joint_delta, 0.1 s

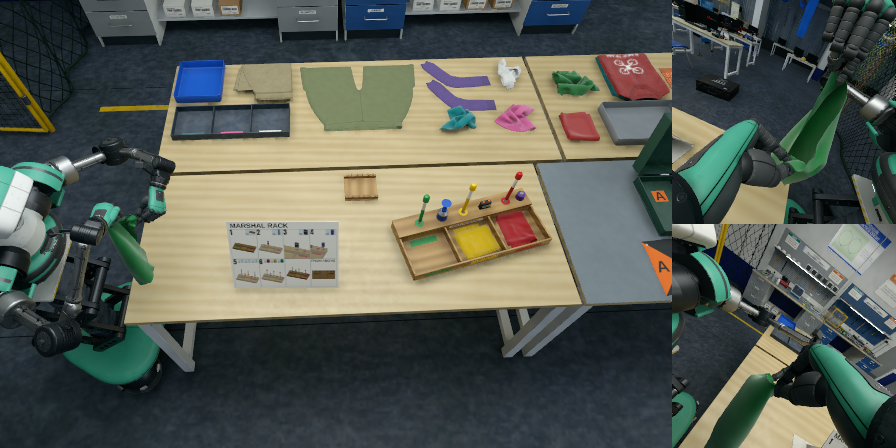R joints 97 36 -49 99 121 -85 -16, 379 -17 454, -9 22 -97, -2 97 23, 0, tips 14 41 126, 16 53 126, 6 45 63, -10 43 56, -22 42 51. L joints 70 49 -50 96 133 -81 8, 403 77 320, -73 -44 -53, -52 85 1, 0, tips 15 -39 125, 16 -53 126, 7 -45 63, -10 -43 56, -22 -42 51. Torso joints 258. Base. Camera 1079 -851 1725, 2 53 -84, 100 -4 0

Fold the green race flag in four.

R506533492535465524570500t502515495i502486495m500499501r500500500l500500500 L506539512546471544534500t501487496i502513496m500500500r500500500l500500500 B500500500
